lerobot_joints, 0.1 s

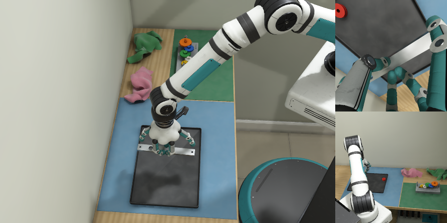R joints -53 52 81 0 46 -66, 435 502 136, 0 0 -100, -49 87 0, 14, tips 0 -15 147, 89 -29 145, 7 13 147, -7 13 147, -89 -29 145. Torso joints 808. Camera -72 1106 1307, 40 -49 -78, -80 -60 -3
{"j1.pos": -53.1, "j2.pos": 52.1, "j3.pos": 81.4, "j4.pos": 0.2, "j5.pos": 46.3, "j6.pos": -66.3, "grip.pos": 9, "thumb_x.pos": 0.0, "thumb_y.pos": -15.1, "thumb_z.pos": 147.2, "index_x.pos": 89.1, "index_y.pos": -28.8, "index_z.pos": 144.9, "middle_x.pos": 7.0, "middle_y.pos": 13.4, "middle_z.pos": 146.7, "ring_x.pos": -7.2, "ring_y.pos": 13.3, "ring_z.pos": 146.9, "little_x.pos": -88.5, "little_y.pos": -28.8, "little_z.pos": 144.7, "t1.pos": 808.1}

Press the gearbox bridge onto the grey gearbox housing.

{"j1.pos": -50.1, "j2.pos": 50.1, "j3.pos": 85.1, "j4.pos": 0.2, "j5.pos": 44.8, "j6.pos": -63.8, "grip.pos": 0, "thumb_x.pos": 0.0, "thumb_y.pos": -1.2, "thumb_z.pos": 139.2, "index_x.pos": 89.7, "index_y.pos": -28.9, "index_z.pos": 144.6, "middle_x.pos": 1.6, "middle_y.pos": 2.4, "middle_z.pos": 140.2, "ring_x.pos": -1.6, "ring_y.pos": 2.2, "ring_z.pos": 140.1, "little_x.pos": -88.6, "little_y.pos": -29.0, "little_z.pos": 144.6, "t1.pos": 808.2}
